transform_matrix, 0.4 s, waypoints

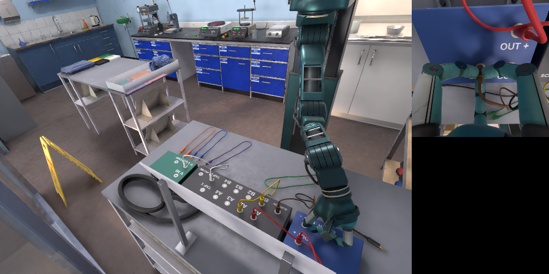R 638 256 890, 2 0 -100, -53 -85 -1, 8, tips 0 -12 136, 10 6 137, -11 6 137. Base. Camera 1043 224 1503, -59 -54 -60, -59 79 -12
matrix: 0.846 -0.533 0.016 0.638 -0.533 -0.846 0.004 0.256 0.011 -0.012 -1.000 0.890; gripper: 0.008; thumb: 0.000 -0.012 0.136; index: 0.010 0.006 0.137; middle: -0.011 0.006 0.137
base: 0.000 0.000 0.000

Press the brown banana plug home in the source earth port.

matrix: 0.846 -0.533 0.018 0.638 -0.533 -0.846 0.005 0.256 0.012 -0.014 -1.000 0.890; gripper: 0.015; thumb: 0.000 -0.017 0.136; index: 0.013 0.007 0.136; middle: -0.015 0.008 0.137
